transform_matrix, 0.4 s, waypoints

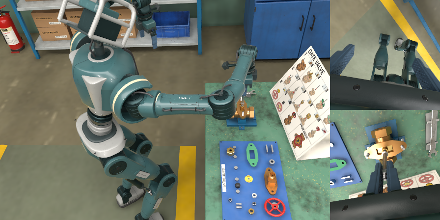R 520 -290 169, 0 0 -100, 60 80 0, 9. L 314 161 287, 0 0 -100, 0 -100 0, 110. Base. Camera -250 -1054 1196, 31 62 -72, 84 -53 -9
right matrix: -0.800 0.601 0.002 0.520 0.601 0.800 -0.001 -0.290 -0.002 0.000 -1.000 0.169; gripper: 0.009
left matrix: 1.000 0.002 0.001 0.314 0.002 -1.000 0.001 0.161 0.001 -0.001 -1.000 0.287; gripper: 0.110
base: 0.000 0.000 0.000

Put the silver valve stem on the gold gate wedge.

right matrix: -0.800 0.601 0.002 0.520 0.601 0.800 -0.001 -0.291 -0.002 0.000 -1.000 0.163; gripper: 0.000
